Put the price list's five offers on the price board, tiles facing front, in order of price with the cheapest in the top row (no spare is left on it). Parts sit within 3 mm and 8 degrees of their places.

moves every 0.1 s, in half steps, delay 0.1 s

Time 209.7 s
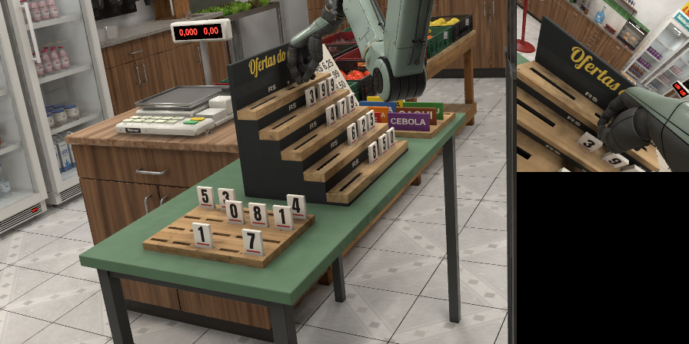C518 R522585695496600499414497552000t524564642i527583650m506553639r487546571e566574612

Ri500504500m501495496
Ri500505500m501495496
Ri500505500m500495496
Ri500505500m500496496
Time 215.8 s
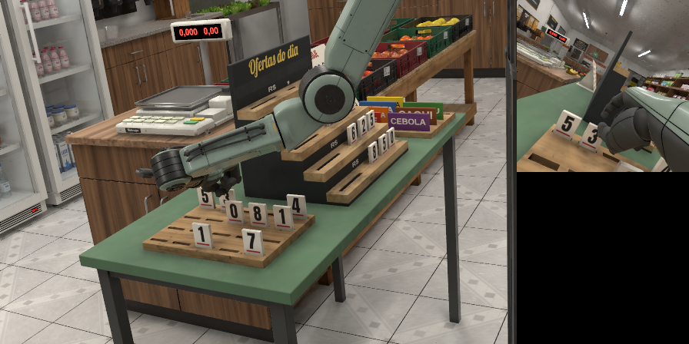C518 R461631620511586550552452571000t526568639i527608650m507534612r487546571e522569570

R498508500
R498510500498500502500
R498514500496500502500
R498516500
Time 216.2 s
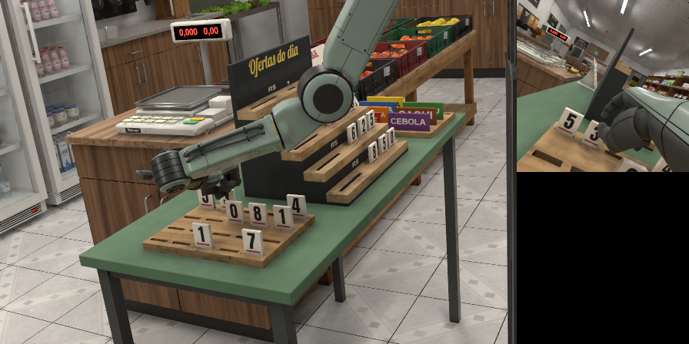C518 R460634620510587548553454572000t526568639i527608650m507534612r487546571e521568570

R498514502496500502500
R500510504
R502506504
hold
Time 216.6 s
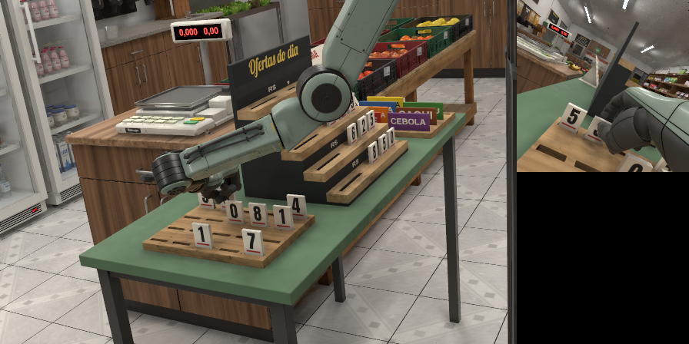C518 R460636620510588546553456572000t526568639i527608650m507534612r487546571e521568570

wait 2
Ri501494500m501503501
hold
Ri501494500
Ri500496501m500503501
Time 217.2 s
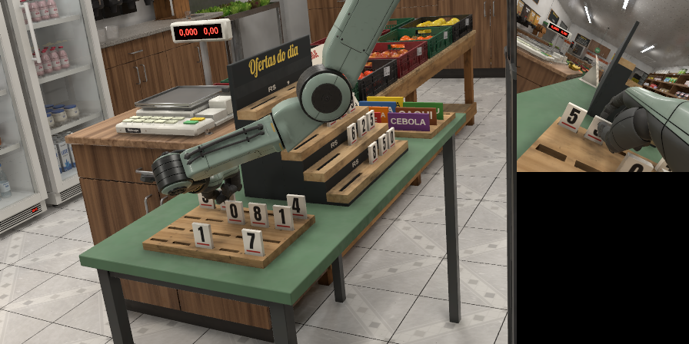C518 R460636620510588546553456572000t526569638i528602650m508537613r487546571e521568570

Ri500496501
Ri500496501m500503501
Ri500494500m500503500
Ri500494500m500502500
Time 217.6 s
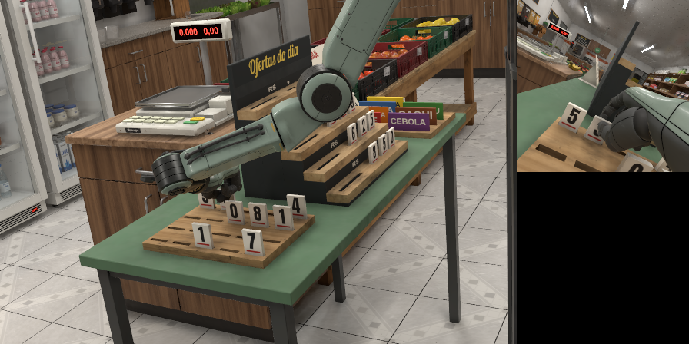C518 R460636620510588546553456572000t526570638i528597651m508539613r487546571e521568570

Ri500494499m500502499
Ri500495500
Rt498497502i500495500m500501499
Rt497497502i499496500m500501499
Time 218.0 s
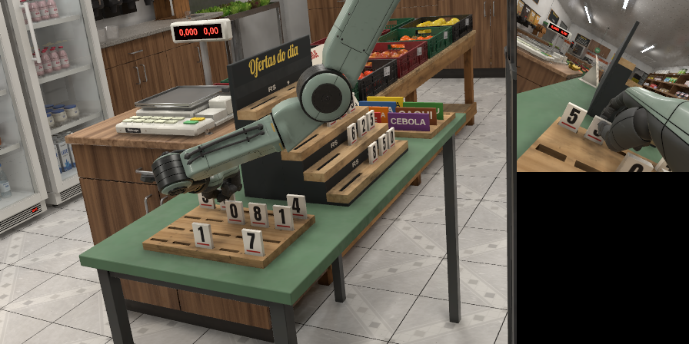C518 R460636620510588546553456572000t526571638i528592651m507540611r487546571e521568570

Rt496497502
Rt496496502m500501499
Rt495495502
hold
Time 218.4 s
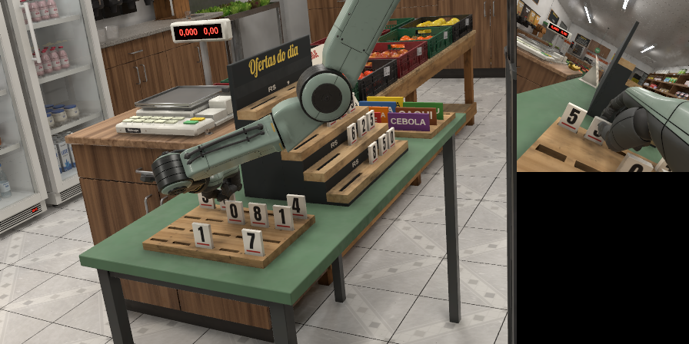C518 R460636620510588546553456572000t525569639i527591651m507540610r487546571e521568570

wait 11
Rt498500500
Rt498499501i501497501
Rt498500501
Rt497499501
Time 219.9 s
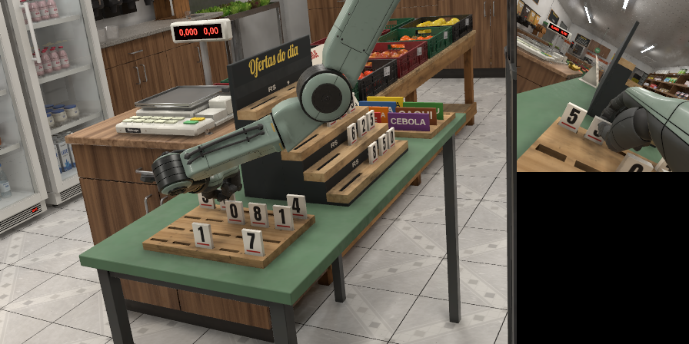C518 R460636620510588546553456572000t525570639i528591652m507541610r487546571e521568570

Rt497497502
Rt496495502
R500502502t495493503
hold
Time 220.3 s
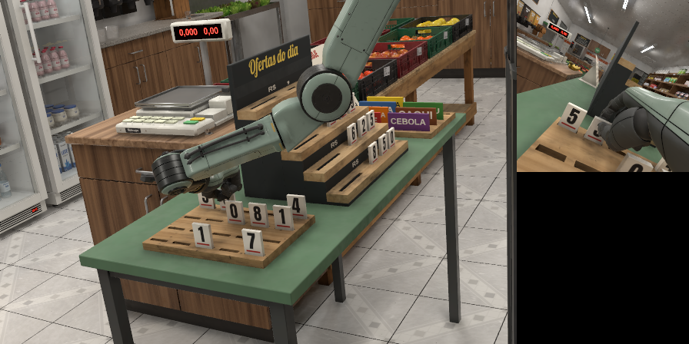C518 R460636620510588546553456572000t524569640i528590652m507541610r487546571e521568570

hold
R500500500
hold
hold
Rt498502498
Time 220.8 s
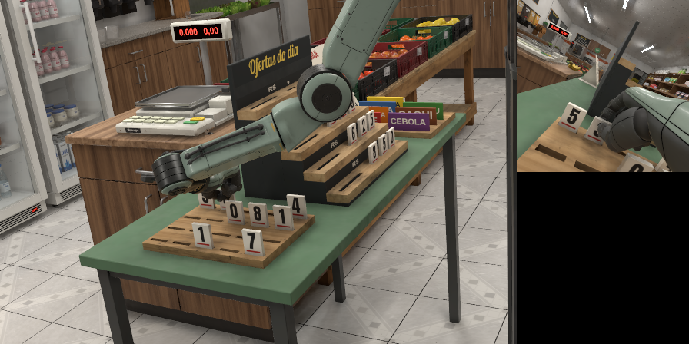C518 R460636621510588546553456572000t524568640i528590652m507540610r487546571e521568570

hold
Rt498500500
Rt497498501
Rt496496503
Rt496495504
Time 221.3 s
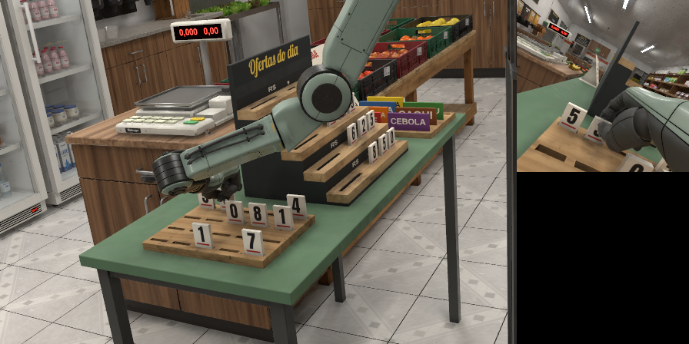C518 R460636621510588546553456572000t524568640i528590652m507541610r487546571e521568570

hold
hold
R500494500t498500498
R500488500t498498499
R500486500t498498499
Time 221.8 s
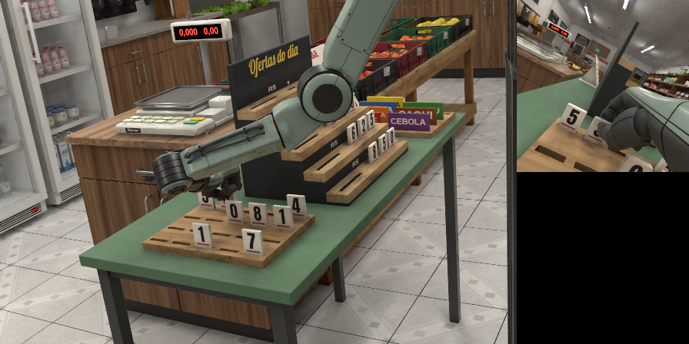C518 R460635620510588546553456572000t524568640i528590652m507541610r487546571e522569570

R500484500t497498500
R500480502500498500500t497497501
R502474502500494500500
R506468503500492500500
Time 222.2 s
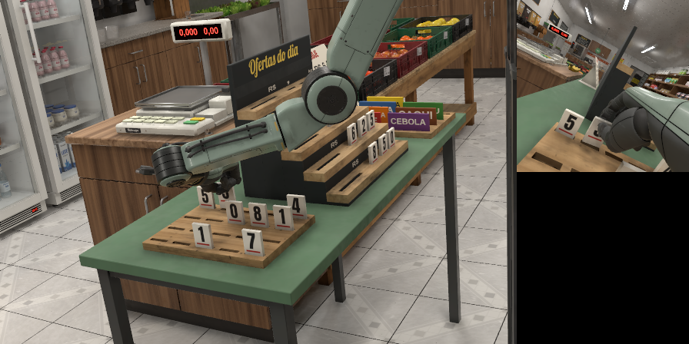C518 R460630621509588546552456574000t525568639i528590652m507540610r487546571e525571570

R511462507502490500500
R517454512502486500500
R524450514500484500500
R528446515500482500500
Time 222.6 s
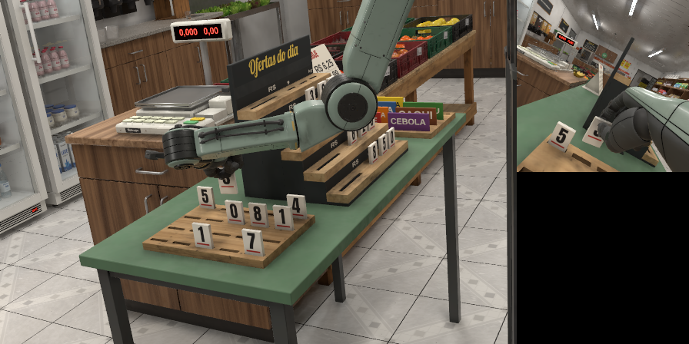C518 R463621623504588546544457579000t525568639i528590652m507540610r487546571e536576571

R532442517500478500500
R538438518500476500500
R542436518502476500500
R544434518502476500500
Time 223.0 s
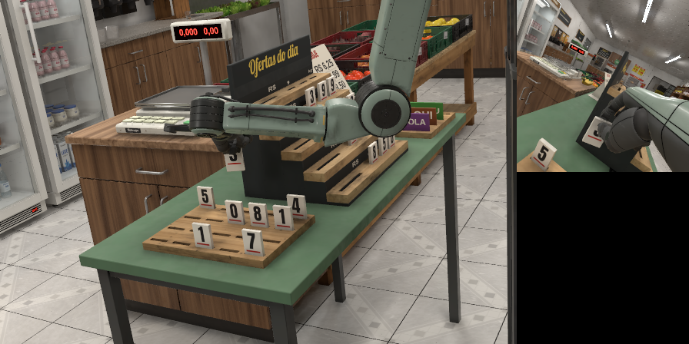C518 R471607627496589546530458586000t525568639i528590652m507540610r487546571e553581572

R544430518500474500500
R542430518500474500500
R540432518500474502500
R541436524500474500500
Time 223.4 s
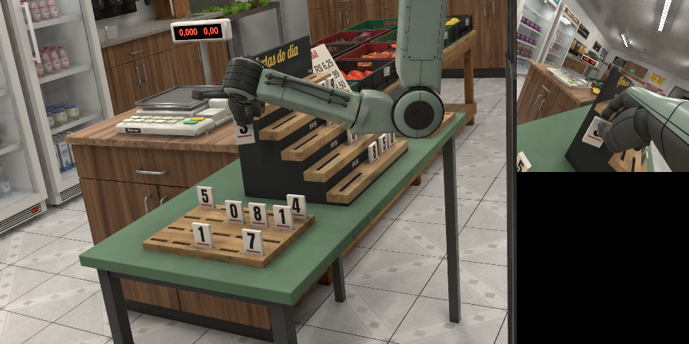C518 R480592630486589543512459590000t525568639i528589652m507540610r487546571e568583572

R541438528500472500500
R544444538500472500500
R545452546502472500500
R539464548502472502500
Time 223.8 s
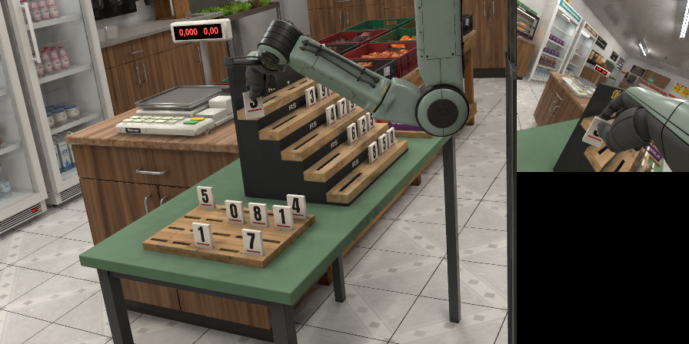C518 R489580638478590538492460591000t525568639i528589652m507540610r487546571e580583570

R533474547500476502500
R529480547500480500500
R527486549502480500500
R525492552502482502500
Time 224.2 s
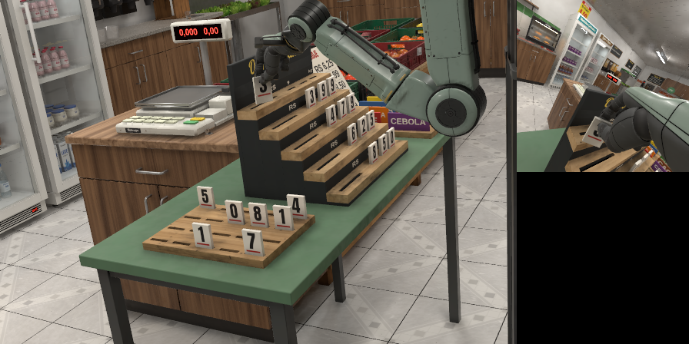C518 R495575649472590533476460588000t525568639i528589652m507540610r487546571e583582565

R525494552500482502500
R524498554500482500500
R522500556500482500500
R522500558500482500500
